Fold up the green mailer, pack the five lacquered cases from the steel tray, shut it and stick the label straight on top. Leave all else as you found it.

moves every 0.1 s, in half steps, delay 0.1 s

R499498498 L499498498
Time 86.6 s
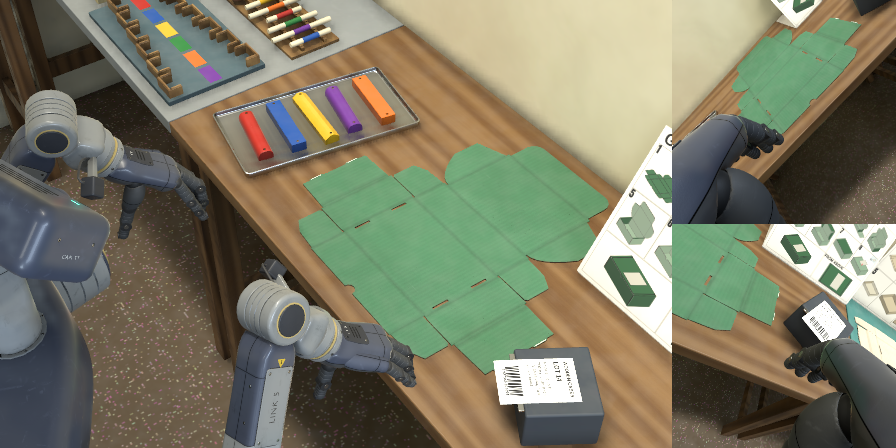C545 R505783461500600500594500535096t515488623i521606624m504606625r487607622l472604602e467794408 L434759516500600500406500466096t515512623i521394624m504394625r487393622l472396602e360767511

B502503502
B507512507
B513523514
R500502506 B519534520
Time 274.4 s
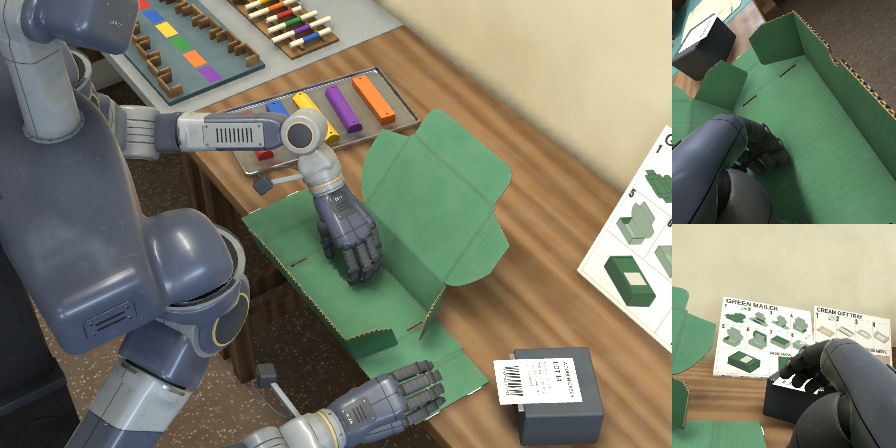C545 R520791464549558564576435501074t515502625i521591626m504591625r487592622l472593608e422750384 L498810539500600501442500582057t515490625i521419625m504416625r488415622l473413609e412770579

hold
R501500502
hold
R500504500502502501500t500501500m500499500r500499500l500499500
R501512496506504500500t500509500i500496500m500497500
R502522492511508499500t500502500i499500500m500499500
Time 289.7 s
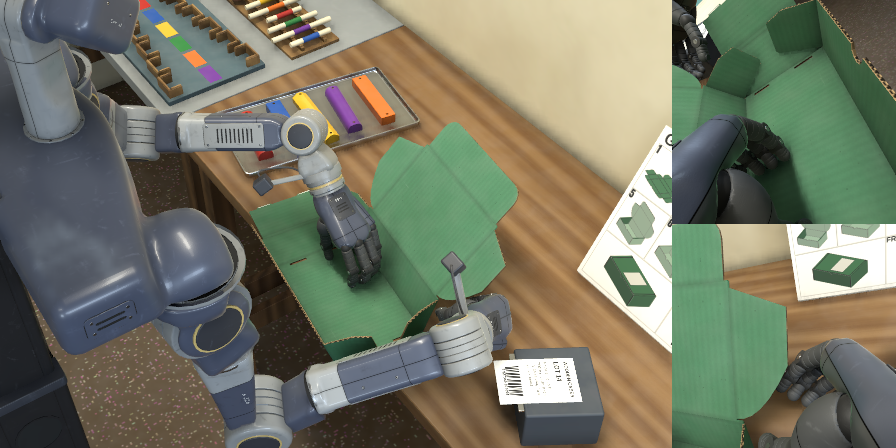C545 R543793500461567564591517537040t515519625i521575625m504575625r487575622l472577609e470789451 L498810538500600500443500582058t516489624i521417625m504416625r488415622l473413609e412770579

R517458463 L496526499
R509460461504502499500
R497464458509506498500 L496526499
R483468456511508497500
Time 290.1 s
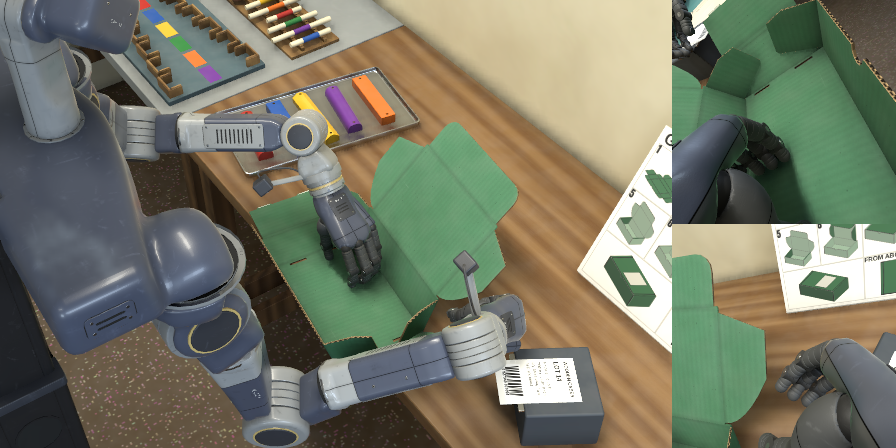C545 R546785492462566565592516537040t515519625i521575625m504575625r487575622l472577609e476788453 L498810538500600500443500582058t515490624i521418625m504417625r488415622l473413609e412770578

R471474454514510496500
R462484456513508497500
R460492458509506496500
R457496461507506496500
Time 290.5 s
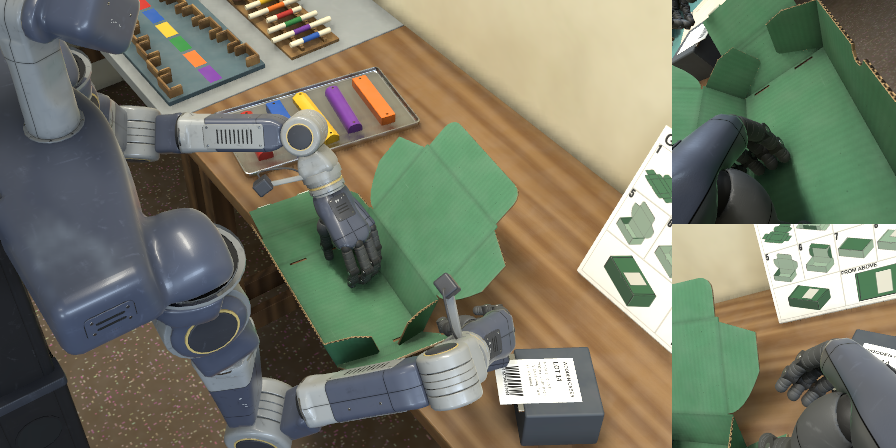C545 R540779482469561573594510532040t515519625i521575625m504575625r487575622l472577609e470790449 L498810538500600500443500582058t515490624i521418625m504417625r488415622l473413609e412770578

R455498462507506498500
R453500462507506498500
R452500464505506497500
R452504466505508497500
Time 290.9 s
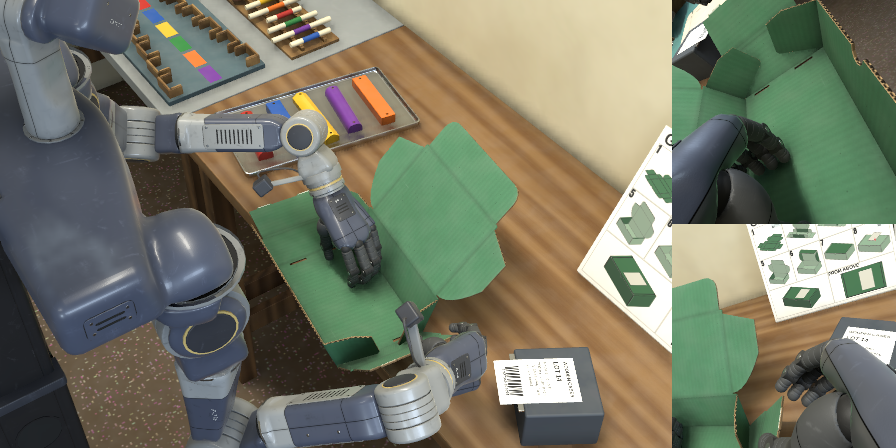C545 R531778474474558577596506527040t515519625i521575625m504575625r487575622l472577609e457791442 L498810538500600500443500582058t515490624i521418625m504417625r488415622l473413609e412770578

R449514467507510496500
R450524471507512496500
R451532476505512497500
R457538484505510497500
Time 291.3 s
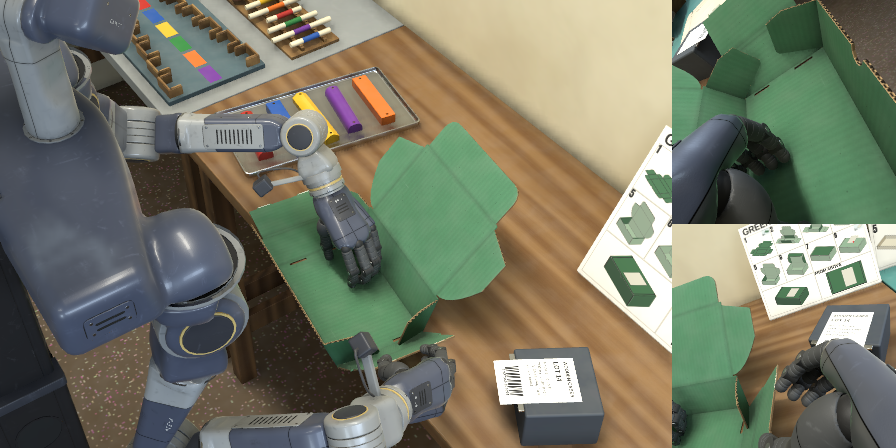C545 R520781467483555582598502520040t515519625i521575625m504575625r487575622l472577609e436787433 L498810538500600500443500582058t515491624i521418625m504417625r488415622l473413609e412770578

R467540493505508497500
R474540503
R477538514502502501500e454466479
R481532517e463470475
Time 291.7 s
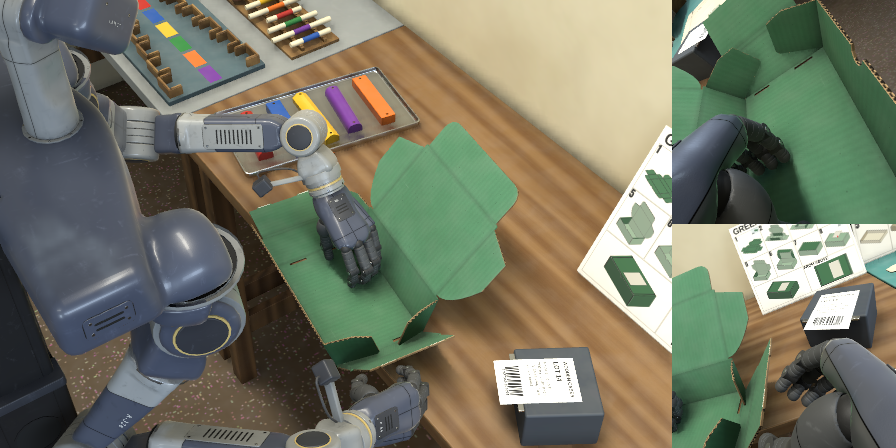C545 R513788465488553584599500514040t515519625i521575625m504575625r487575622l472577609e418778430 L498810538500600501442500582058t515490624i521418625m504417625r488415622l473413609e412770578

R483524516
R490516512
hold
hold
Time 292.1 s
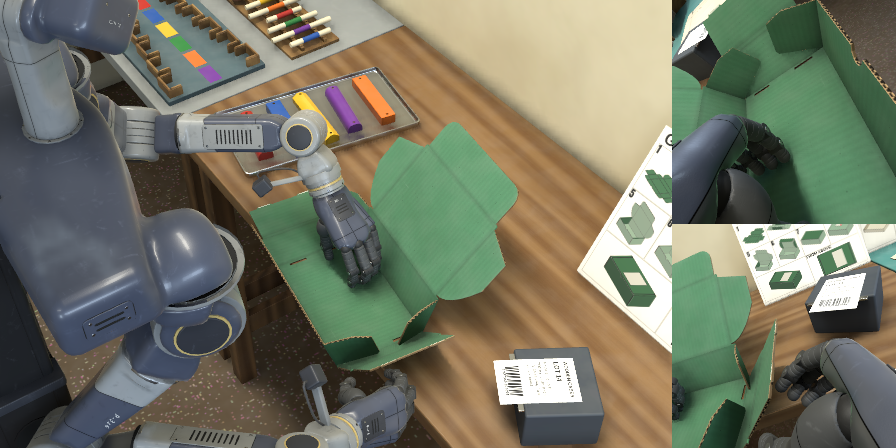C545 R508794468489552584599500513040t515519625i521575625m504575625r487575622l472577609e412773427 L498810538500600501442500582058t515490624i521418625m504417625r488415622l473413609e412770578

hold
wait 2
R504500501
hold
hold
